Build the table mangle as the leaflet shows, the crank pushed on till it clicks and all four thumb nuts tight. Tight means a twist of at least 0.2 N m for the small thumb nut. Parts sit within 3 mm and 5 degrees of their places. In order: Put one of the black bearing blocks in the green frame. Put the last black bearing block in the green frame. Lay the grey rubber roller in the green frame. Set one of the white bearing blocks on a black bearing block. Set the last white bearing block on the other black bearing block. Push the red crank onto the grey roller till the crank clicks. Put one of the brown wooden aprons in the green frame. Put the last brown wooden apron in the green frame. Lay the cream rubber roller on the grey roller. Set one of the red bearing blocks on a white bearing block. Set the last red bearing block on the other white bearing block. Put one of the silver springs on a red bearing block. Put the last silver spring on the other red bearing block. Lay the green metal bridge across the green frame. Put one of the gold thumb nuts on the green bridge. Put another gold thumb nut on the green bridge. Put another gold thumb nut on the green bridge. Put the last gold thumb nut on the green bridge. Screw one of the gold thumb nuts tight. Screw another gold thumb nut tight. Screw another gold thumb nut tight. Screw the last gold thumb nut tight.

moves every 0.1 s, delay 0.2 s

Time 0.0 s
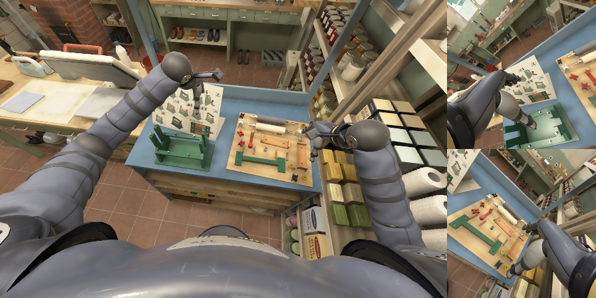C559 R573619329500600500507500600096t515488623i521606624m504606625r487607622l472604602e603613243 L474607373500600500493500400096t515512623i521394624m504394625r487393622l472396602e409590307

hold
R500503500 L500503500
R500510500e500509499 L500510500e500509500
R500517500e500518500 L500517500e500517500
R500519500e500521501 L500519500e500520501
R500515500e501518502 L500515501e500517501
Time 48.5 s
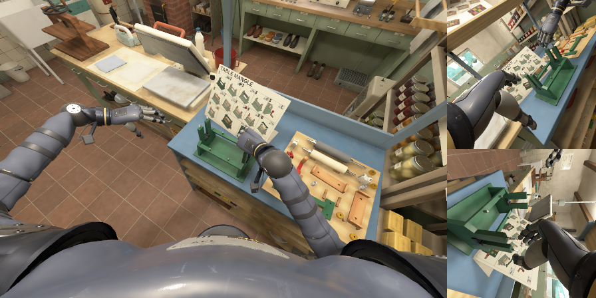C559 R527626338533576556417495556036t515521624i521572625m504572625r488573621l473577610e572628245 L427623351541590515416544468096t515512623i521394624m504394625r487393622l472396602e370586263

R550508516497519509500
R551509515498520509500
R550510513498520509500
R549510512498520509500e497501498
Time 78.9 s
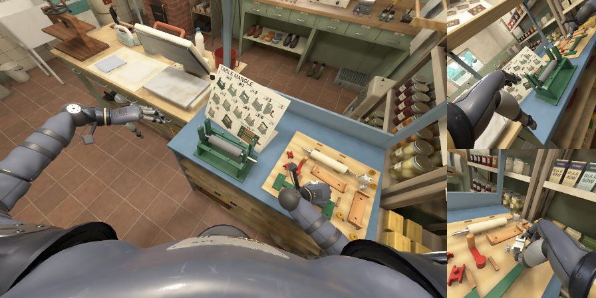C559 R591662300535582545594471479011t516528624i515563625m506545563r490543556l478542551e586620211 L427623351541590515416544468096t515512623i521394624m504394625r487393622l472396602e369586263

R498516464517518506500t502514496i502485495e461496465
R498519470514515505500t501508499i501491498e473495477
R499520483508509503500t501506499i501493498
R500518495503503501500
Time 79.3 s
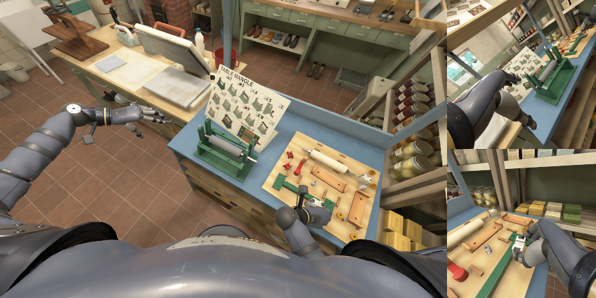C559 R590668284542572555585490449011t516528624i515563625m506545563r490543556l478542551e569619195 L427623351541590515416544468096t515512623i521394624m504394625r487393622l472396602e370586263

R501511500
hold
hold
hold
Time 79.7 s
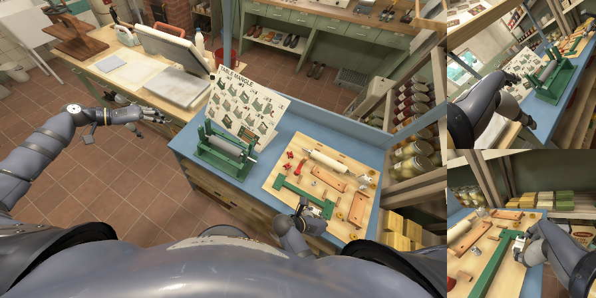C559 R590674281544569557583494444012t516528624i515564625m506545563r490543556l478542551e567619195 L427623351541590515416544468096t515512623i521394624m504394625r487393622l472396602e369586263

hold
R500502501496500503500
R501505501492500506500
R501506501490499507500
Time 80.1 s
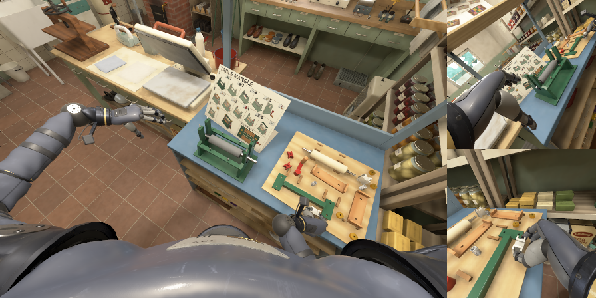C559 R590674281543570556583494444012t516528624i515564625m506545563r490543556l478542551e567619195 L427623351541590515416544468096t515512623i521394624m504394625r487393622l472396602e370586263

R501505502491499507500
R501503501495500504500
R500501500498500501500
hold
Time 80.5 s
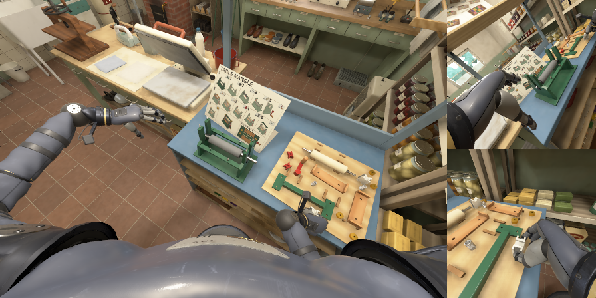C559 R590677281535581547584495445012t516528624i515564625m506545563r490543556l478542551e567620197 L427623351541590515416544468096t515512623i521394624m504394625r487393622l472396602e370586263

hold
R500499500t500504499i500496499
Rt500501500i500499500
R500499500t500498500i500502500
R500498499t500497500i500503500
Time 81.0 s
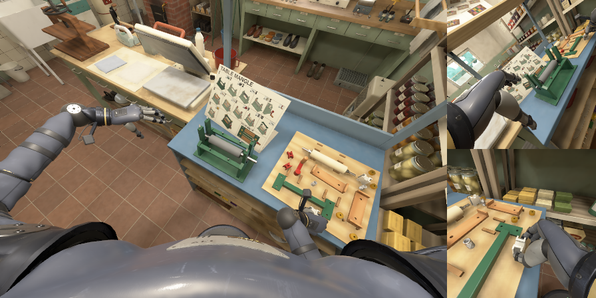C559 R590677281535581546584495446012t515527624i515564625m506545563r490543556l478542551e567620197 L427623351541590515416544468096t515512623i521394624m504394625r487393622l472396602e370586263

R500491499t500496500i500504500
R501483500t500491500i500509500m500500502r500499502l500499501e505498497
R500471500t500487500i500516500m500499507r500500504l501497503e500498495
R500460500t500490500i500512500m500498508r500499504l500499504
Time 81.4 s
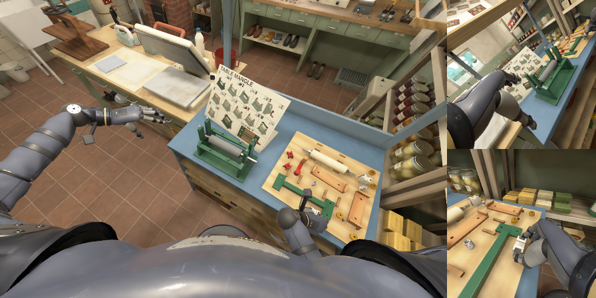C559 R590674281535582546584495445017t515524624i515568625m506545563r490543556l478542551e568620196 L427623351541590515416544468096t515512623i521394624m504394625r487393622l472396602e370586263

R500453500m500499507r500497504l500499503e493498494
R500450500m500500505r500497504l501499505
R501448500r500499504
R501448501m500500502r500501504l501499504
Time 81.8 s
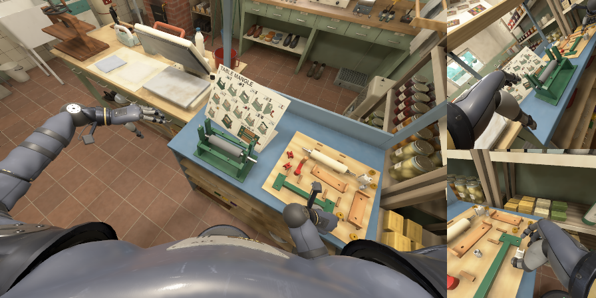C559 R590656281535582546584495446034t515513624i515581625m506543571r490541561l478540555e566619194 L427623351541590515416544468096t515512623i521394624m504394625r487393622l472396602e369586263

R500450501r500500502e504507514
R500465501r500500502e505506514
R501485501
hold
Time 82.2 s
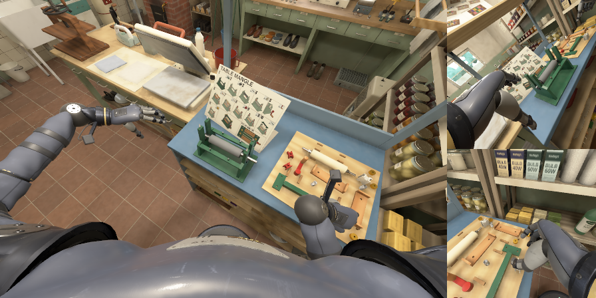C559 R590634281535582546584495446035t515512624i515581625m506543574r490540565l479539559e567621198 L427623351541590515416544468096t515512623i521394624m504394625r487393622l472396602e370586263

hold
hold
Rt500499500i500502500m500500501
Rt500494501i501508501m499501512r500499505l500500501
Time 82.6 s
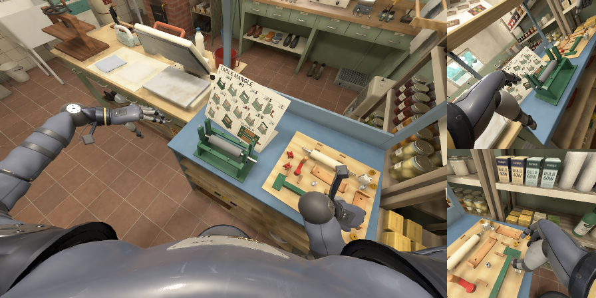C559 R590632281535582546584494446035t515512624i515581625m506543574r490540566l479539559e567621199 L427623351541590515416544468096t515512623i521394624m504394625r487393622l472396602e370586263

Rt500485501i503513501m498511532r499501525l501498514
Rt500479500i505520500m498540547r497527550l499510538
Rt500482498i505514499m498559538r497558550l493542547
Rt500489498i503511498m500544520r499559530l491562530
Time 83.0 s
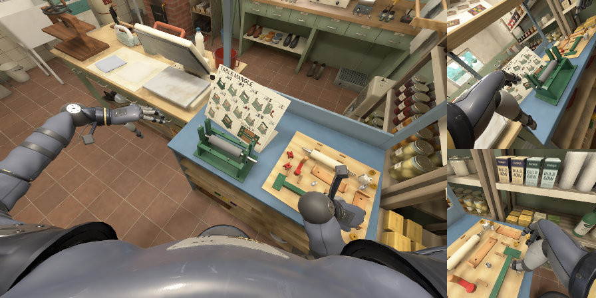C559 R590632281535581546584494446061t515499625i518595626m505553606r489541593l480536576e567621199 L427623351541590515416544468096t515512623i521394624m504394625r487393622l472396602e369586263

Rm500525503r500543506l494552507
Rm500512499l499526495
Rm500508499r500509498l501510496
Rt500505501i500495501m500494500r500496499l501485504
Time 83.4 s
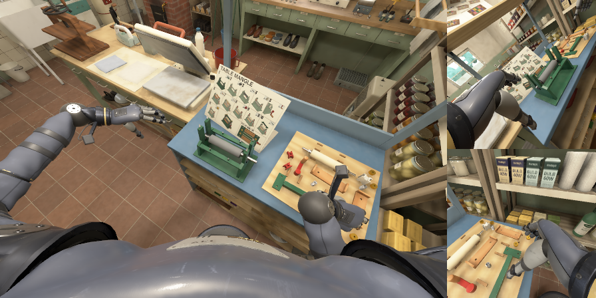C559 R590632281535581546584494446096t515488623i521605624m504601626r488603622l472598605e567621199 L427623351541590515416544468096t515512623i521394624m504394625r487393622l472396602e369586263

Rt500511501i500488501m500488500r500489500l500493503
Rt500515501i500487501m500488500r500488500l500490504
Rt500513500i500488500m500488500r500488500l500492500
Rt500512500i500489500m500488500r500488500l500491500
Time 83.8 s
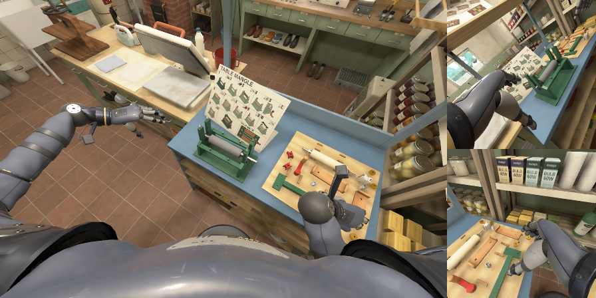C559 R590632281535581546584494446081t515498624i521595625m504594625r488595622l473588610e567621199 L427623351541590515416544468096t515512623i521394624m504394625r487393622l472396602e369586263

Rt500513500i500489500m500488500r500488500l500492499
Rt500513500i500489500m500489500r500488500l500500499
Rt500503500i500499500m500499500r500494500
Rt500508499i500496499m500498499r500495500l500499500
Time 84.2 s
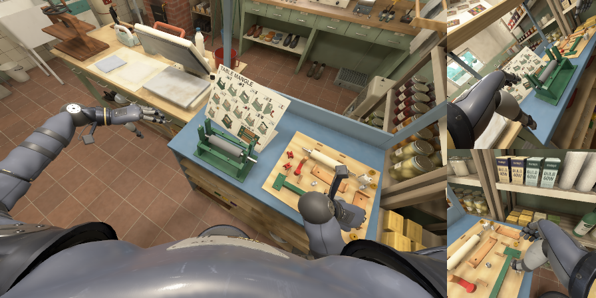C559 R590632281535581546584494446052t515513624i521581626m504580625r488581622l473579609e567621199 L427623351541590515416544468096t515512623i521394624m504394625r487393622l472396602e369586263

Rt500499500i500499500m500499500
Rt500507500i500494500m500496500
Rt500500501i500497500
Rt500506500i500497500m500499500
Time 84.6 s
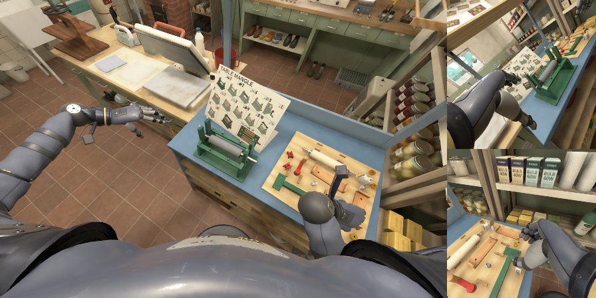C559 R590632281535581546584494446045t515517624i521578625m504577625r488576622l473578609e567621199 L427623351541590515416544468096t515512623i521394624m504394625r487393622l472396602e369586263

Rt500499500m500499500
hold
hold
hold
R500502501499498500500
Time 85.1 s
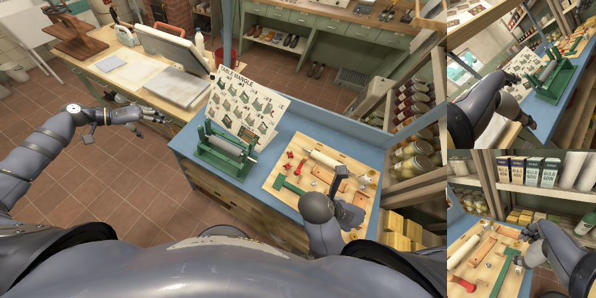C559 R590632281535581546584494446041t515519624i520575625m504576625r488576622l473578609e567621199 L427623351541590515416544468096t515512623i521394624m504394625r487393622l472396602e369586263

R500506503496494501500e501499498
R500511505492488502500e500497496
R500515506488483502500e502495493
R499520507485477502500e503493490
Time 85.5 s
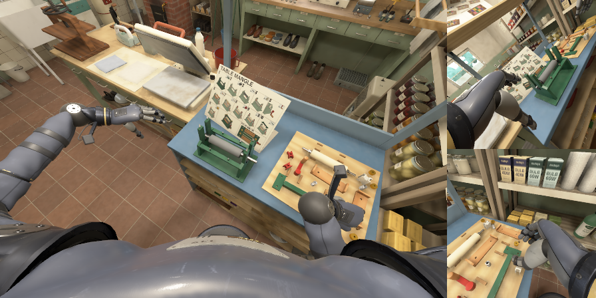C559 R590634282531584545587493452042t515518624i520575625m504575625r488576622l473578609e567620197 L427623351541590515416544468096t515512623i521394624m504394625r487393622l472396602e369586263

R499524507483473502500e504492488
R498526505483470502500e505491486
R498527504483467502500e506489484
R498527502484465502500e506488484
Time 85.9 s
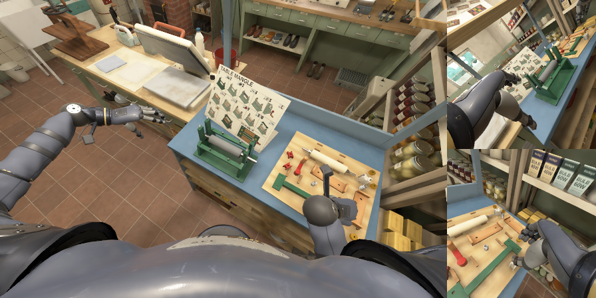C559 R589644284514594531599489488042t515518624i520575625m504575625r488576622l473578609e569617193 L427623351541590515416544468096t515512623i521394624m504394625r487393622l472396602e370586263

R498525499486465502500e505487484
R499522497489467500500e505487484
R501518497492469499500e505487485
R502515496494471499500e505487487
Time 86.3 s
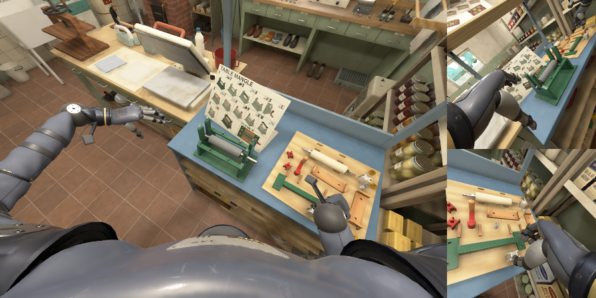C559 R587656284500599512591495542042t515518624i521575625m504575625r488576622l473578609e571612186 L427623351541590515416544468096t515512623i521394624m504394625r487393622l472396602e369586263

R503511496496475498500e504488488
R504508496498479497500e503490490
R504505498500484497500e503492492
R504503498500489498500e502494494
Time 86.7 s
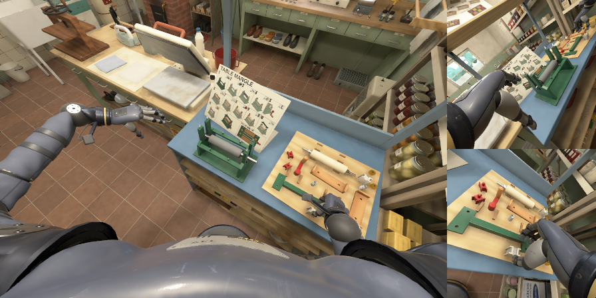C559 R588662282499600503566498575042t515518624i521575625m504575625r488576622l473578609e573607181 L427623351541590515416544468096t515512623i521394624m504394625r487393622l472396602e369586263

R503501499500493499500e501496497
hold
hold
R500508499
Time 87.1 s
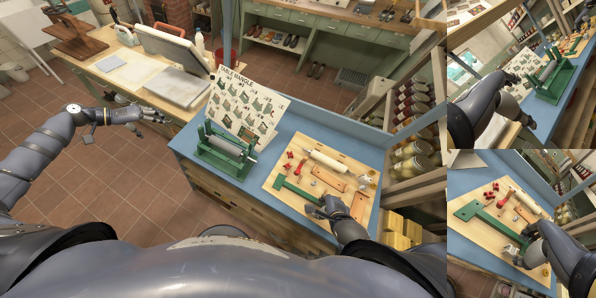C559 R590663282502600503554497584042t515518624i521575625m504575625r488576622l473578609e574605179 L427623351541590515416544468096t515512623i521394624m504394625r487393622l472396602e370586263

R501515499500501500500
R501520499
R500521499
R500517500
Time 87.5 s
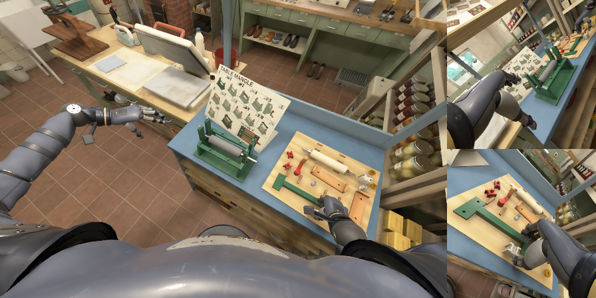C559 R590668282502600503554497584042t515518624i521575625m504575625r488576622l473578609e572607180 L427623351541590515416544468096t515512623i521394624m504394625r487393622l472396602e370586263

R500511500
R500506500
hold
hold
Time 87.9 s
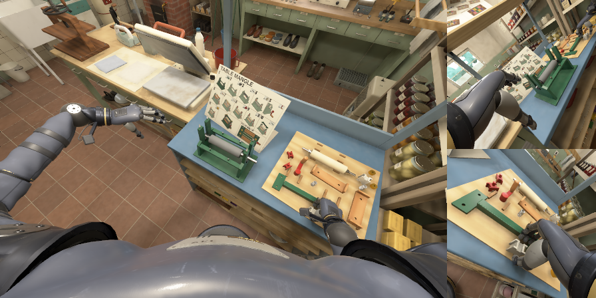C559 R590674281502600503554497584042t515518624i521575625m504575625r488576622l473578609e571608181 L427623351541590515416544468096t515512623i521394624m504394625r487393622l472396602e370586263

hold
Rt500505500i500495500m500495500r500495500l500496500
hold
Ri501495500m500495500r500495500l500496500
Rt500504500i501495500m500495500r500495500l500496500
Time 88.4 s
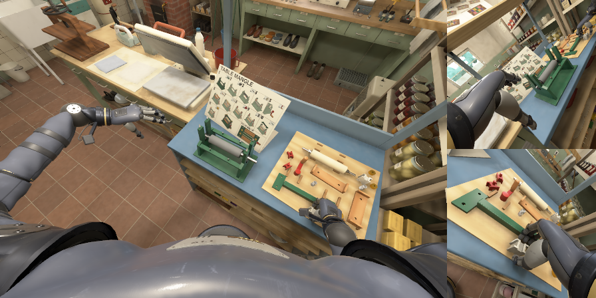C559 R590675281502600503554497584035t515522624i520571625m504572625r488573622l473575609e571608181 L427623351541590515416544468096t515512623i521394624m504394625r487393622l472396602e370586263

Rt500504500i500495500m500495500r500495500l500495500
Rt500504500i500495500m500495500r500495500l500495500
Rt500504500i500495500m500495500r500495500l500495500
Rt500505500i500495500m500495500r500495500l500495500
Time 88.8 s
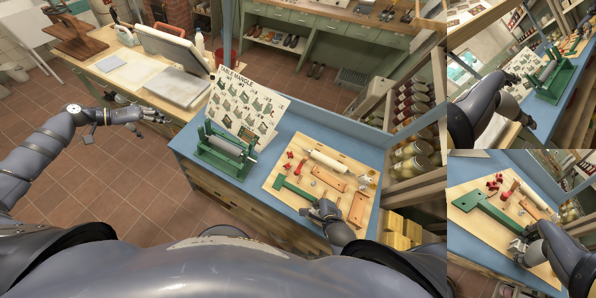C559 R590675281502600503554497584025t515526624i521566625m504566625r488567622l472569609e571608181 L427623351541590515416544468096t515512623i521394624m504394625r487393622l472396602e370586263

Rt500505500i500495500m500495500r500495500l500495500
Rt500501500i500499500m500500499r500494500l500493500
Rt500507498i500497499m500499499
Rt501513496i499494498m500498499
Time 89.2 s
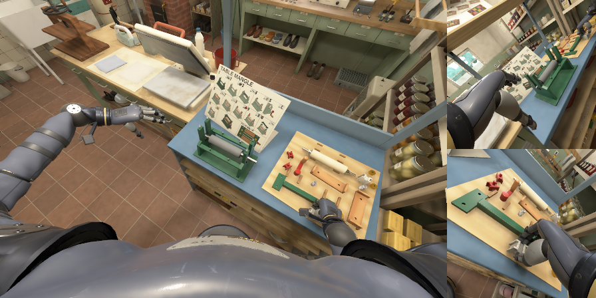C559 R590674281502600503554497584020t515527625i521563626m504563626r488561622l472563609e571608181 L427623351541590515416544468096t515512623i521394624m504394625r487393622l472396602e370586263

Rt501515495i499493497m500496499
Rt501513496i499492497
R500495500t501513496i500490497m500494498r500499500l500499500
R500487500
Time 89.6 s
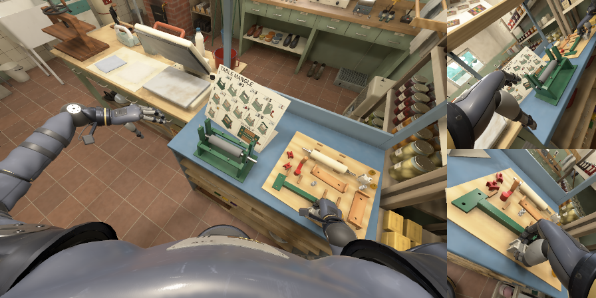C559 R590675281502600503554497584018t515530624i521563625m504564625r488558622l472560609e571608181 L427623351541590515416544468096t515512623i521394624m504394625r487393622l472396602e370586263

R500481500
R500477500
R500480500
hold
